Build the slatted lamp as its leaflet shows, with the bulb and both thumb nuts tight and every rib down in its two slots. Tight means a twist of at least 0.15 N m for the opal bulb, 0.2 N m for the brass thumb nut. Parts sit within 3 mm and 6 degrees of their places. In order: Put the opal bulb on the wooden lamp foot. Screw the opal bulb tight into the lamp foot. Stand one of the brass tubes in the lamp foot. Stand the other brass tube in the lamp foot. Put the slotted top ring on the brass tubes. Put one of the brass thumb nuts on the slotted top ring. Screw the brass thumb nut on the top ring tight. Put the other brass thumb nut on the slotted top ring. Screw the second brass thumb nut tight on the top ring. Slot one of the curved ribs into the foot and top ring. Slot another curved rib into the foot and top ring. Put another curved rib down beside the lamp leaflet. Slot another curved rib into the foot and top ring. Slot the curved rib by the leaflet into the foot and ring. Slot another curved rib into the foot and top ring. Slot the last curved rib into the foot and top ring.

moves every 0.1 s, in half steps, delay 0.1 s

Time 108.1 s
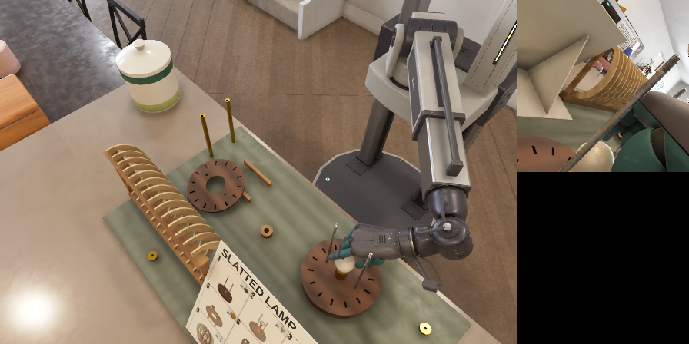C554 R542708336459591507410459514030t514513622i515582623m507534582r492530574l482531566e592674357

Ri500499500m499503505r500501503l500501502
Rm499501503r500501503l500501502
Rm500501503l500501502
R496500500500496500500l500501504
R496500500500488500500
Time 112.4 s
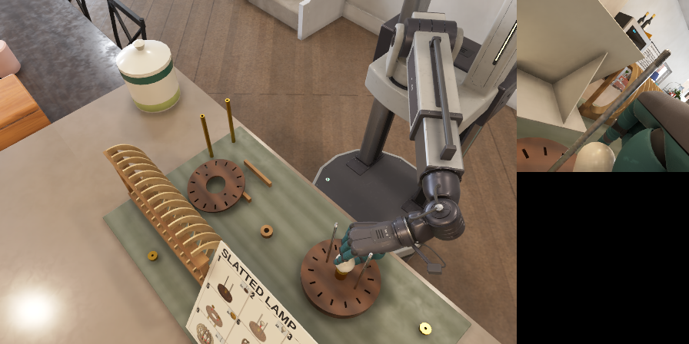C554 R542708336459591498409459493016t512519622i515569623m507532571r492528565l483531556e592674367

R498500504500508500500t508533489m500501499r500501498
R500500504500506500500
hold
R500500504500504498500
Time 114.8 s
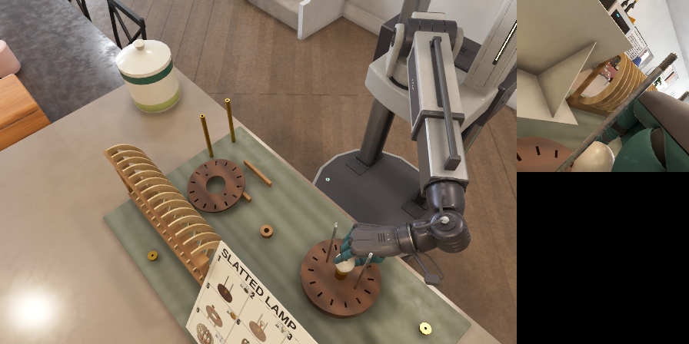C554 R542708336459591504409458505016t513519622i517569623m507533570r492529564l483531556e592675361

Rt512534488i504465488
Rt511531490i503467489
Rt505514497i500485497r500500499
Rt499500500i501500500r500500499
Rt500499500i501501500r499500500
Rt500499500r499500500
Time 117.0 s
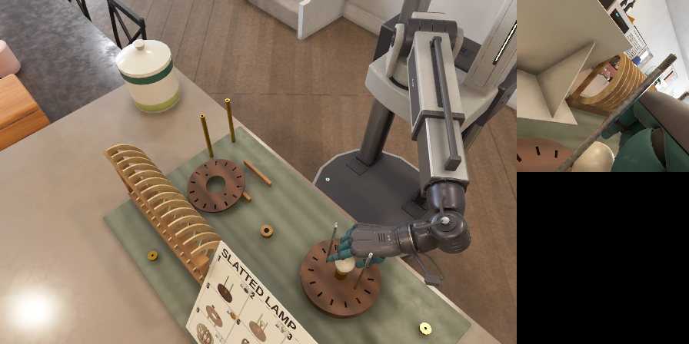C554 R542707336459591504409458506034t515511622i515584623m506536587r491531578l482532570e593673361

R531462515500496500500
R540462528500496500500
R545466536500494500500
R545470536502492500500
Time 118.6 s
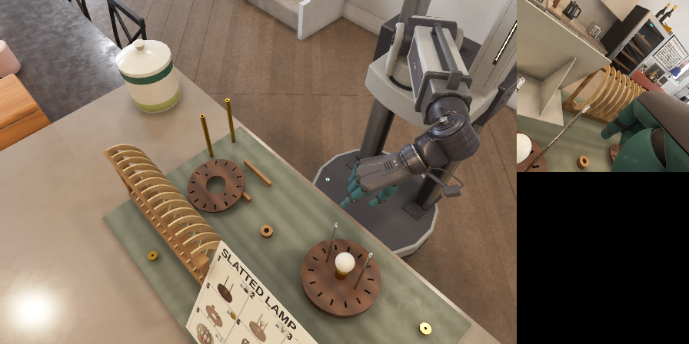C554 R545678360475597495405474481034t515511622i515584623m506536587r491531578l482532570e588643396

R466478539501492494500
R480488522
hold
hold
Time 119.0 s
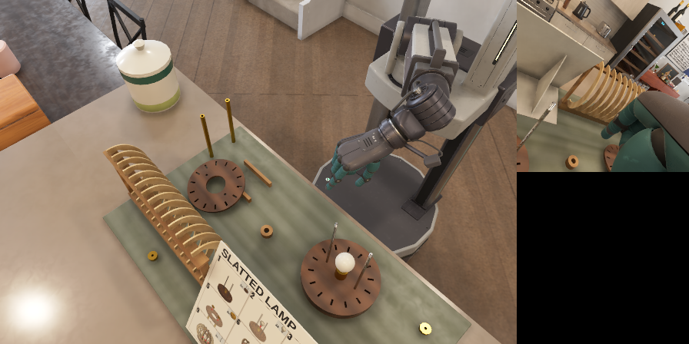C554 R540674367478597494406478476034t515511622i515584623m506536587r491531578l482532570e584640402

hold
hold
Rt500499500i500502500m500501502
Rt500494501i502508499m499508515
Rt500486501i503514498m498526530
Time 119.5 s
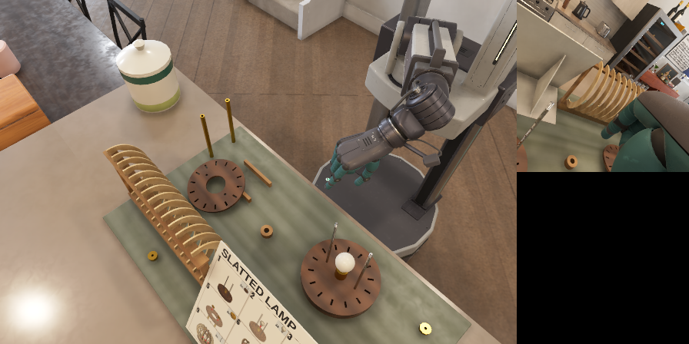C554 R540674367478597494406477476035t515510622i515585623m506537588r491531578l482532570e584640402

Rt500482500i506516497m498555533
Rt500485499i506512497m501555522
Ri505507498m502539507
Ri503503499m502521499
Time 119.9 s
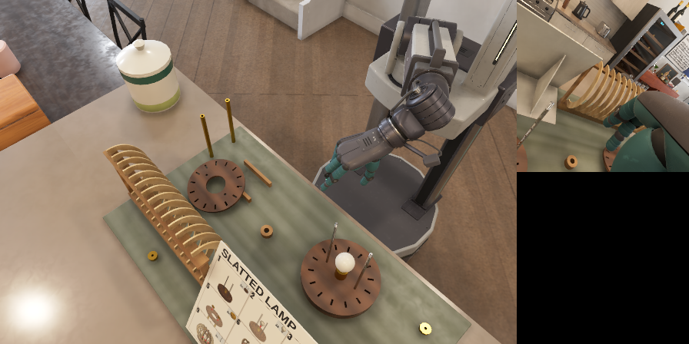C554 R540674367478597494406477476089t515492622i522602620m505591624r491531578l482532570e584640402

Rm501510499
hold
R483498509502498496500
R464494521503498494500
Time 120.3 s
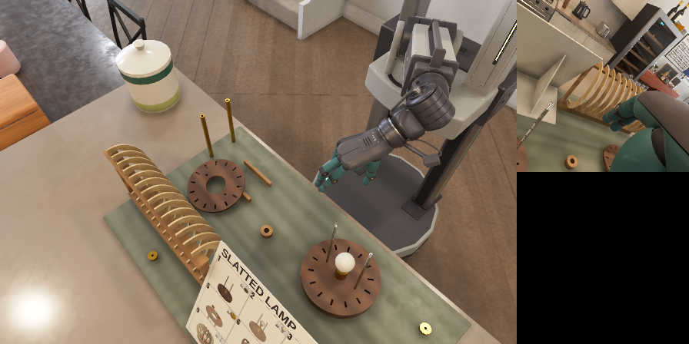C554 R540674367478597494406478476093t515490622i524604619m506605623r491531578l482532570e583640403

R443492535503496490500
R430494546505492488500
R423494555505490488500
R422494559505492490500t500501500i500499500m500499500
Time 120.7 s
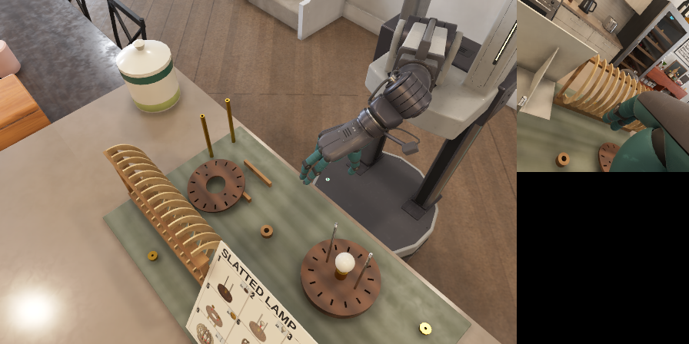C554 R528673375486599497405485471093t515490622i524604619m506605623r491531578l482532570e570637410

R424494561503492490500t500505500i500496501m500496500
R428494562503490492500t500508500i500493502m500492500
R430496564503490494500t500510500i500491503m500490500
R430496566501490494500t500511500m500489500
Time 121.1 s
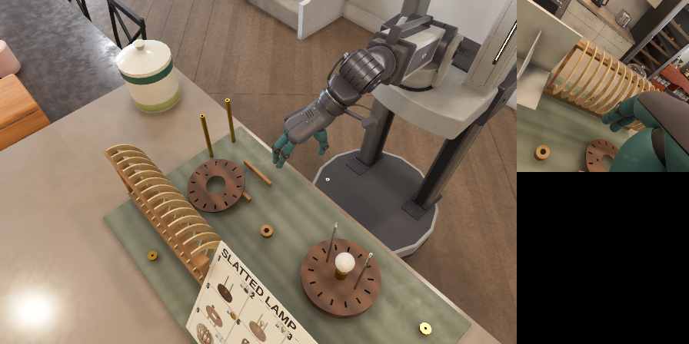C554 R514672388493600498407492464088t515496622i524598621m506600623r491531578l482532570e555634422

R434496568500490496500t500511500i500493502m500489500
R437496571500492498500t500511500i500492501m500489500
R441496571500492498500t500510500i500490501m500489500
R442498569500492498500i500490500m500489500
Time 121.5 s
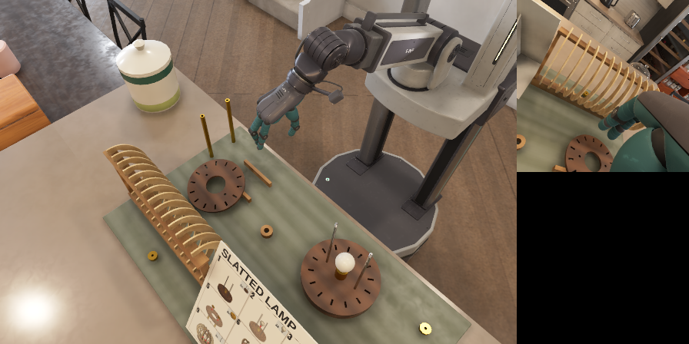C554 R501671403496600498409495458063t515509622i524588623m506586623r491531578l482532570e543633435

R443498571502490500500t500505500i500490500m500495500
R447498574502492500500t500505500i500496500m500495500
R451498576500492502500t500505500i500495500m500497500
R451500576500492502500t500501499i500496500m500495499
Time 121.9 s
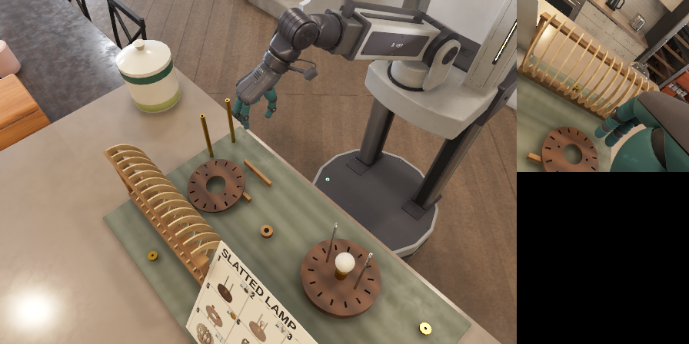C554 R489670420496600497413496451045t515517622i524578623m506577623r491531578l482532570e533632449

R453510576502492502500t500495500i500499500m500499500
R453520576502494500500t500498500i500499500
R455528574502494498500t500502500i500499500
R457534574504494496500
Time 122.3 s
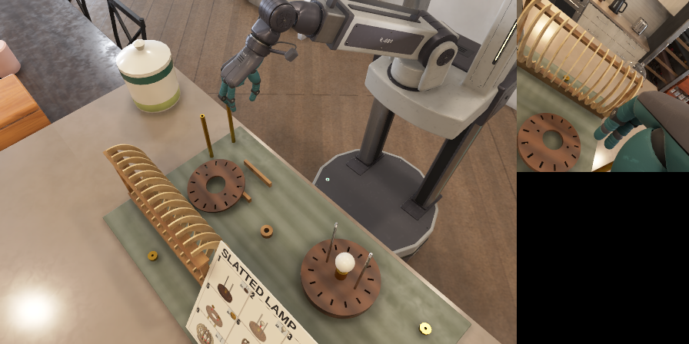C554 R481673434496600498415495447046t515515622i524576623m506575623r491531578l482532570e524635462

R459542575504494496500t500505500i500497500m500497500
R461546573502494496500t501520495i499489498m500489497r501499496l501499498
R469538557502496496500t500501500i500501500m500500499r500500499l500500501
R478526540502498496500i500503500m500503500
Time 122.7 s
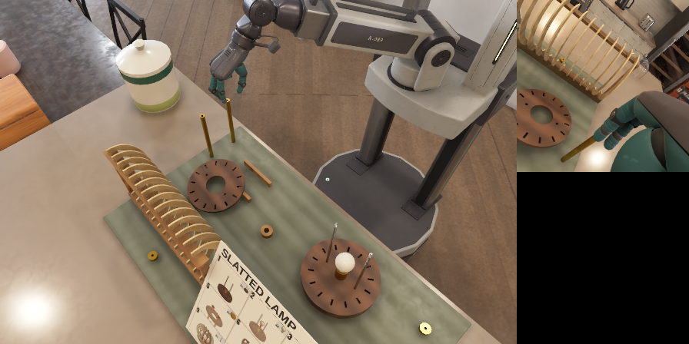C554 R473682450499600499418499443027t516528620i523569622m506569622r491531577l482532569e516641474

R488514521t499491502r500500501
hold
R498502500
hold
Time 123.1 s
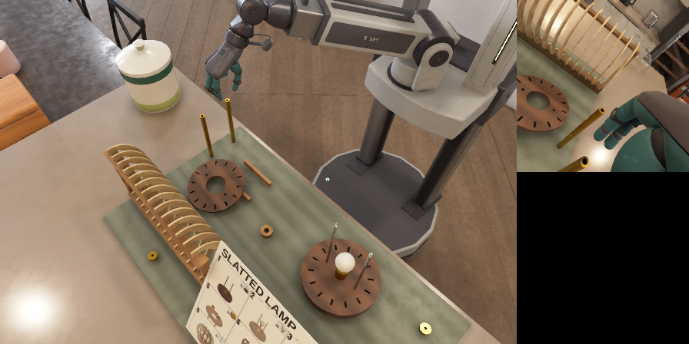C554 R471684454500600500418500442039t515520622i524575623m506575622r491531578l482532570e515642477

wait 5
R500500498
hold
R498500498
hold
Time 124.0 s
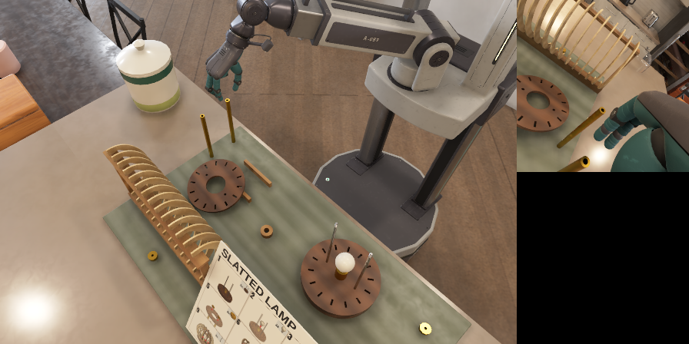C554 R471684454500600500418500443039t515520622i524575623m506575622r491531578l482532570e515642476

R498504498t500503500i500499500m500499500
R498510498t500505500i500496500m500496500
R496516498t500505500
R496524498t500504500i500497500m500496500
R498530496t500503500i500496500m500496500
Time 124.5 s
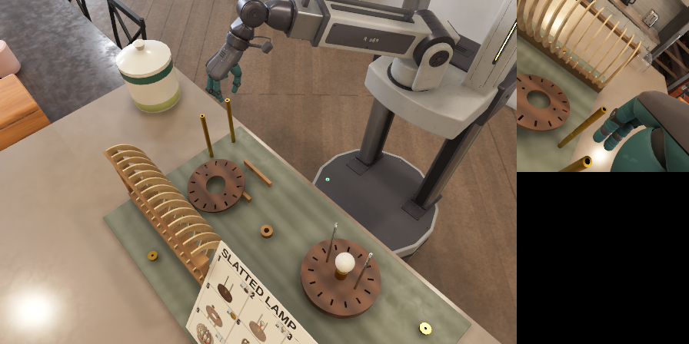C554 R471687454500600500418500442031t515525622i523571623m506571622r491531578l482532570e515645476

R498532496t500506499i500498500m500498500r500500499l501500500
R498530496t500499500i500501500m500501500
R498522496t500500501i500499500m500500501
R498514496t501509497i500495499m500495498r500500498l501500499
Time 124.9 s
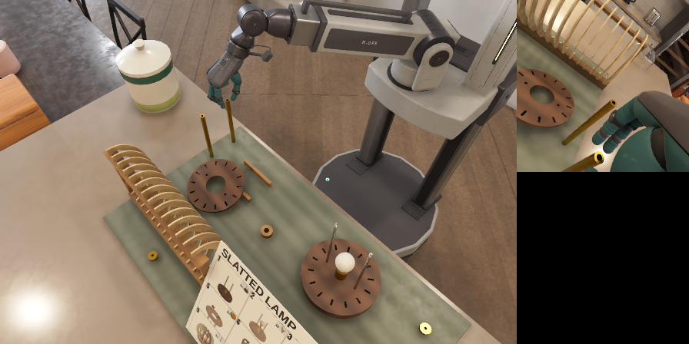C554 R471693453500600500418500443027t515528621i523570623m506569622r491531578l482532570e515649476

Rt500499500i500501500m500501500r500500499l501500500
Rt500498500i500500501m500500501r500500501l500500501
Rm500502501r500500501
Ri500499500
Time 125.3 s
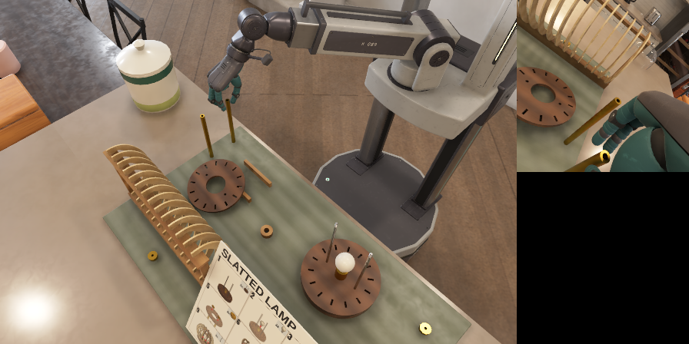C554 R471694453500600500418500443026t515528621i524569623m506569623r492531578l482532570e515650476

hold
hold
hold
hold
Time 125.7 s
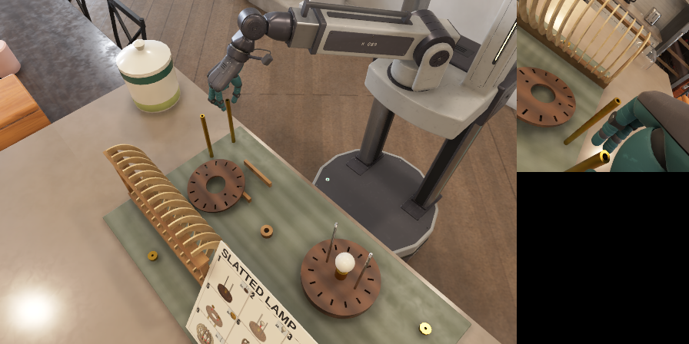C554 R471694453500600500418500443026t515527622i524568623m506568623r492531579l482532570e515650476

Rt500502500i500497500m500498500
Rt500504500i500495500m500495500
Rt500504500i500495500
Rt500504500i500494499m500495500
Rt500504500i500495499m500495500
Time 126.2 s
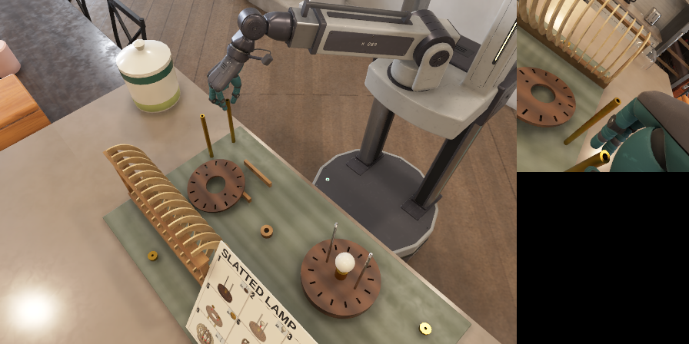C554 R471694453500600500418500443017t515531622i524562623m506563623r492531579l482532570e515650476

Ri500496499m500495500
Rt500504500i500499500m500495500
Rt500504500m500495500
Rm500495500
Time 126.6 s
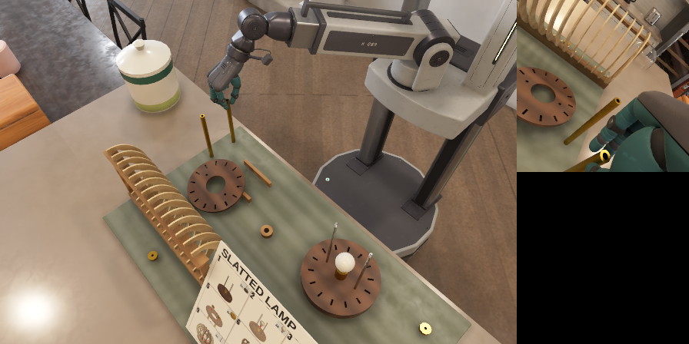C554 R471694453500600500418500443009t516535622i524559622m506558623r492531579l482532570e515650476

Rt499499500i500498500m500500499
Ri500496499m500501500
Ri500496499
Ri500496499
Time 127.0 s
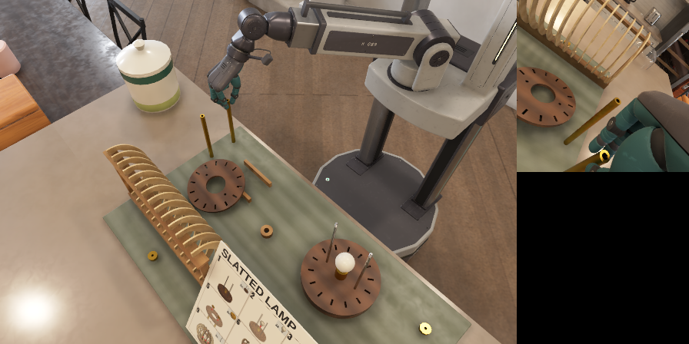C554 R471694453500600500418500443008t515533622i524555621m506558623r492531579l482532570e515650476

Ri500497499
Ri500497499
Rt501506499i499500500m500496499r500500499
Rt501507498m500496498r500499496l501500497
hold
Ri500498499m499496498r500499496l501499496
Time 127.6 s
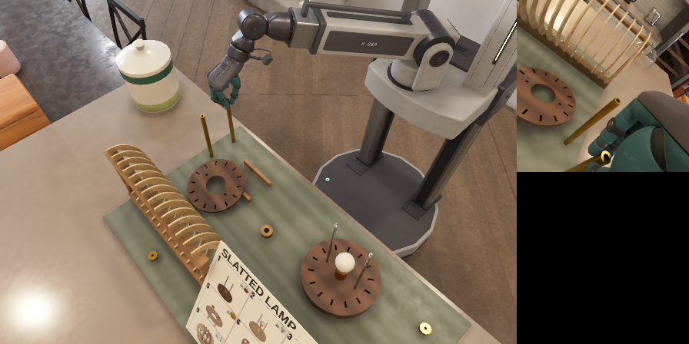C554 R471694453500600500418500443005t515536622i523554621m507558623r492531577l482532569e515650476

Rm499495498r500499496l501499496
Rt499506498i500497499r500499496
Rm500494498r500499496l501500497
Rt499507498r500499496l501500497
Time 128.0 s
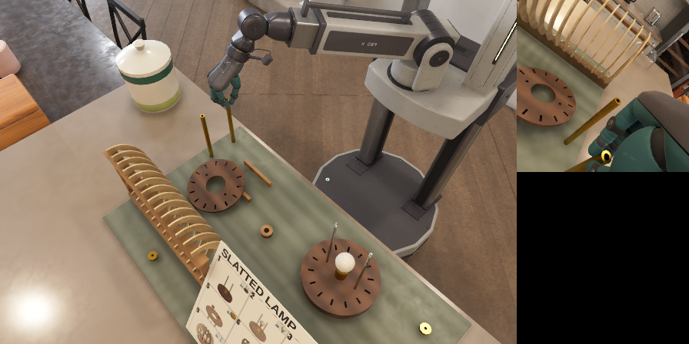C554 R471694453500600500418500443004t516536622i523553620m506557623r492530572l483531564e515650476

Rr500499496l501500497
Rr500499496l501500497
Rr500500496l501500497
Rr500500496
Rt499508497
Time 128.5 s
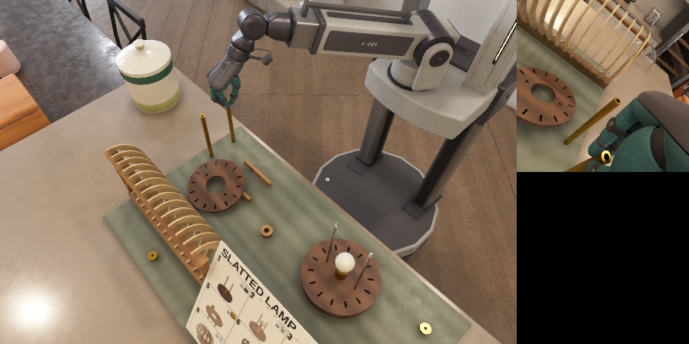C554 R471694453500600500418500443004t515536622i523553620m506557623r492529567l483531559e515650476

Rt500510496i499498499m499492496r500500497l500500499
R500496500t500512495i499497499
R500488500m500491496r500500497
R498476498t500512496i500497499m500491496
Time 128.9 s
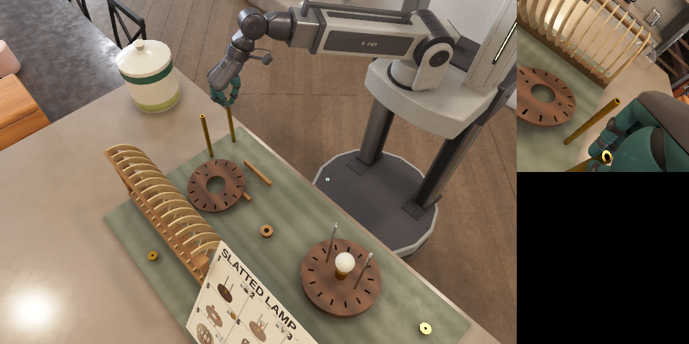C554 R471693453500600500418500443002t515537621i523552620m506557623r492529565l483531557e515649476

R498466498l501500500
R500454496t500513495i499497499m499490495
R503446492
R508436481
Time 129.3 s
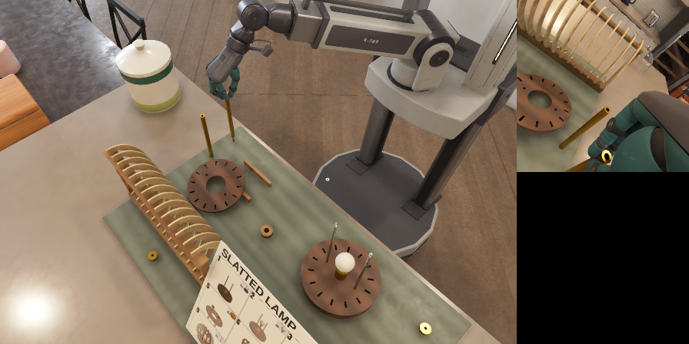C554 R471684452500600500418500443002t515537621i523551620m506557623r493528564l483531557e515642475

R515432469t499513495
R526428456
R535428447
R537432443
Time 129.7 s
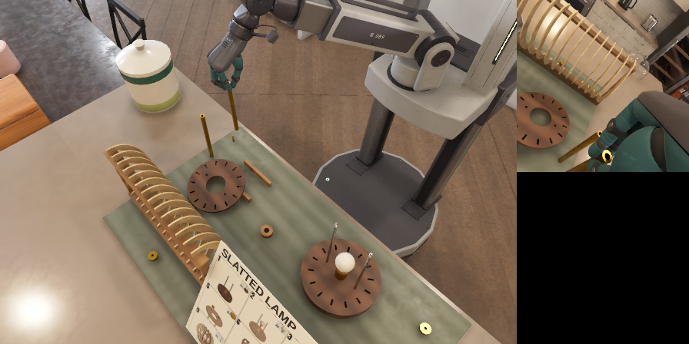C554 R476669444500600500418500443002t515537621i523551620m506558623r493528564l483531557e519629468

R537436441
R535442443500498500500
R537444443500496500500
R538446439498496500500
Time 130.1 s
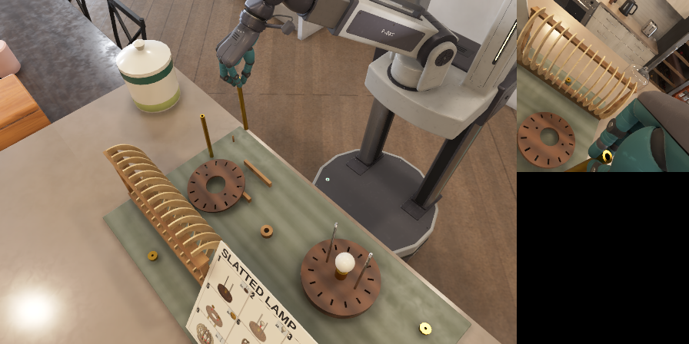C554 R484656432499600501419500442002t515537621i523551620m506558623r493528564l483531557e525619458

R540448433498494498500
R541448429
R543450430500496500500
R544452430500496500500
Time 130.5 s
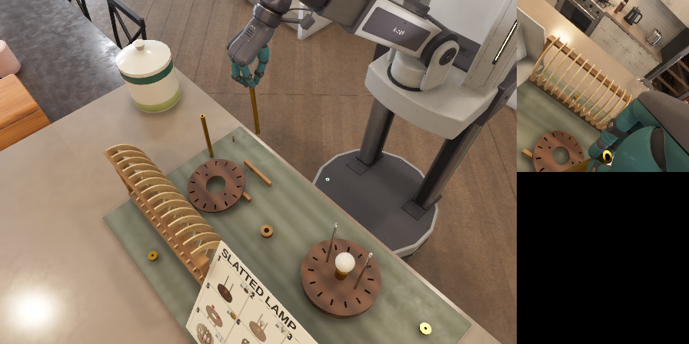C554 R493645418499600501420500439002t515538621i522551620m506558623r493528564l483531557e532609447

R546456430498496498500
R547456428498496498500
R549458426500494500500
R549460424500494500500
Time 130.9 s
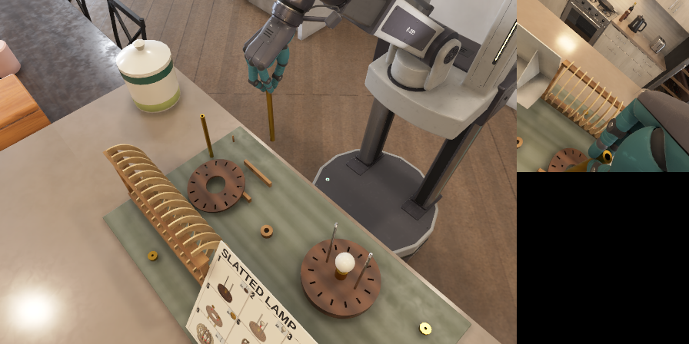C554 R505635401499600501423500436002t515538621i522551620m506558623r493528564l483531557e539601434

R547468424
R549474422498496498500
R549482422498496500500t498512495i500498499m499489495
R549488424498496500500
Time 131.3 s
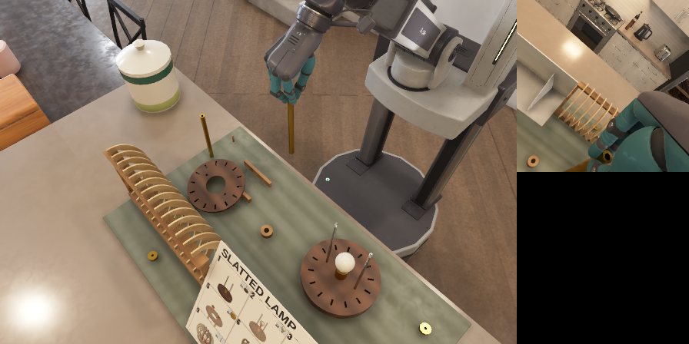C554 R515630386499600501424500435002t515538621i523551620m506558623r493528564l483531557e547596421

R551492424498496500500
R549496426500496500500
R547498428500496498500i500500501m500488494
R543498428498496498500
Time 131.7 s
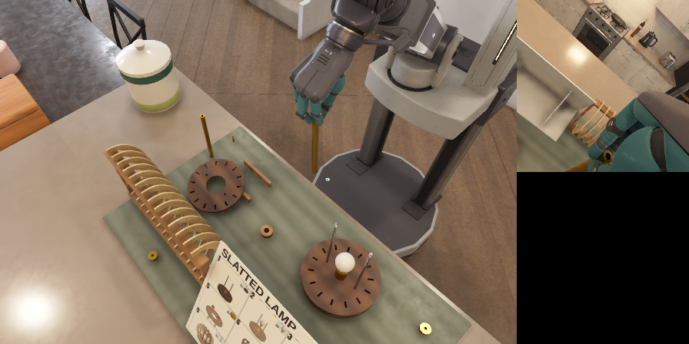C554 R527629368500600501426500433001t514538621i523551620m506558623r493528564l483531557e555594407

R543498422
R541500421498498500500
R541500421500496500500
R543500422
